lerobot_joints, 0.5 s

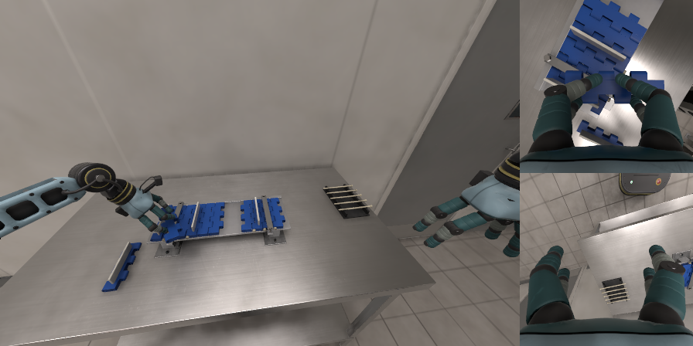R joints 112 75 -86 109 -76 112 127, 403 -349 278, 0 0 -100, 0 100 0, 112, tips 19 -66 131, 19 66 131, -19 66 131, -19 -66 131. L joints 118 88 -118 107 -76 66 -120, 472 366 144, 31 -33 -89, -72 -69 0, 16, tips 19 19 128, 19 -13 127, -19 -41 131, -19 42 131. Torso joints 753. Base. Camera 141 13 572, 82 12 -56, 14 -99 0
{"right_j1.pos": 111.5, "right_j2.pos": 75.0, "right_j3.pos": -85.5, "right_j4.pos": 108.7, "right_j5.pos": -76.0, "right_j6.pos": 111.9, "right_j7.pos": 126.6, "right_grip.pos": 100, "right_thumb_x.pos": 18.6, "right_thumb_y.pos": -65.9, "right_thumb_z.pos": 131.2, "right_index_x.pos": 18.6, "right_index_y.pos": 65.7, "right_index_z.pos": 131.2, "right_middle_x.pos": -18.6, "right_middle_y.pos": 65.7, "right_middle_z.pos": 131.2, "right_ring_x.pos": -18.6, "right_ring_y.pos": -65.7, "right_ring_z.pos": 131.2, "left_j1.pos": 118.1, "left_j2.pos": 88.4, "left_j3.pos": -118.4, "left_j4.pos": 107.5, "left_j5.pos": -76.2, "left_j6.pos": 66.1, "left_j7.pos": -120.1, "left_grip.pos": 14, "left_thumb_x.pos": 18.6, "left_thumb_y.pos": 19.1, "left_thumb_z.pos": 128.1, "left_index_x.pos": 18.6, "left_index_y.pos": -12.7, "left_index_z.pos": 127.0, "left_middle_x.pos": -18.6, "left_middle_y.pos": -41.4, "left_middle_z.pos": 130.9, "left_ring_x.pos": -18.6, "left_ring_y.pos": 41.7, "left_ring_z.pos": 131.0, "t1.pos": 753.0, "forward.pos": 0.0, "left.pos": 0.0, "turn_left.pos": 0.0}

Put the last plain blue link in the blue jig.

{"right_j1.pos": 111.6, "right_j2.pos": 75.1, "right_j3.pos": -85.4, "right_j4.pos": 108.7, "right_j5.pos": -75.8, "right_j6.pos": 112.1, "right_j7.pos": 126.6, "right_grip.pos": 100, "right_thumb_x.pos": 18.6, "right_thumb_y.pos": -65.8, "right_thumb_z.pos": 131.2, "right_index_x.pos": 18.6, "right_index_y.pos": 65.7, "right_index_z.pos": 131.2, "right_middle_x.pos": -18.6, "right_middle_y.pos": 65.7, "right_middle_z.pos": 131.2, "right_ring_x.pos": -18.6, "right_ring_y.pos": -65.7, "right_ring_z.pos": 131.2, "left_j1.pos": 112.0, "left_j2.pos": 57.7, "left_j3.pos": -119.4, "left_j4.pos": 89.6, "left_j5.pos": -59.1, "left_j6.pos": 59.6, "left_j7.pos": -135.7, "left_grip.pos": 14, "left_thumb_x.pos": 18.6, "left_thumb_y.pos": 19.2, "left_thumb_z.pos": 128.2, "left_index_x.pos": 18.6, "left_index_y.pos": -12.7, "left_index_z.pos": 127.0, "left_middle_x.pos": -18.6, "left_middle_y.pos": -15.9, "left_middle_z.pos": 126.9, "left_ring_x.pos": -18.6, "left_ring_y.pos": 16.3, "left_ring_z.pos": 127.1, "t1.pos": 752.0, "forward.pos": -0.1, "left.pos": 0.0, "turn_left.pos": 0.0}
